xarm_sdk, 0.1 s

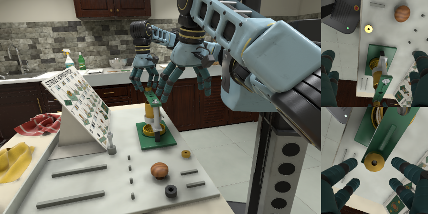R 440 5 196, -1 0 -100, 63 78 -1, 49, tips 18 -32 131, 19 33 131, -19 32 131, -19 -32 131. L 261 259 242, 14 -21 -97, 85 53 1, 112, tips 18 66 131, 19 -66 131, -19 -67 131, -19 66 131. Base. Camera 229 754 377, 19 -92 -34, -98 -18 -4
right.set_servo_cartesian([440.3, 5.5, 196.2, -179.6, -0.2, 141.1])
right.set_gripper_position(370)
right.move_thumb(18.1, -32.4, 130.7)
right.move_index(18.6, 32.5, 130.9)
right.move_middle(-18.6, 31.6, 130.7)
right.move_ring(-18.6, -31.8, 131.2)
left.set_servo_cartesian([261.5, 258.6, 242.1, 179.4, 14.4, 121.6])
left.set_gripper_position(850)
left.move_thumb(18.2, 66.1, 131.5)
left.move_index(18.6, -65.9, 131.1)
left.move_middle(-18.6, -66.5, 131.1)
left.move_ring(-18.6, 66.3, 131.1)
base.move(0.0, 0.0, 0.0)

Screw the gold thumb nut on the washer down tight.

right.set_servo_cartesian([440.4, 5.5, 196.7, -179.5, -0.3, 141.2])
right.set_gripper_position(355)
right.move_thumb(18.1, -30.0, 130.7)
right.move_index(18.6, 29.9, 130.9)
right.move_middle(-18.6, 29.1, 130.7)
right.move_ring(-18.6, -29.5, 131.2)
left.move_index(18.6, -65.8, 131.2)
left.move_middle(-18.6, -66.4, 131.2)
left.move_ring(-18.6, 66.2, 131.2)
